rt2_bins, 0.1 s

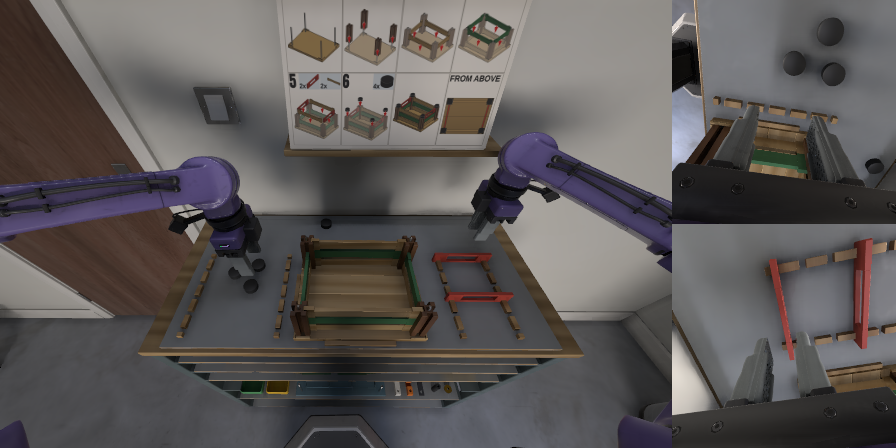R 531 -361 142, 0 0 -100, -100 2 0, 26. L 446 184 151, 0 -5 -100, 100 -3 0, 50. Base. Camera 130 -1 592, 69 -1 -72, -1 -100 0

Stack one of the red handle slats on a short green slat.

0 128 128 128 128 128 128 185 135 139 120 130 128 128 120 128 128 128
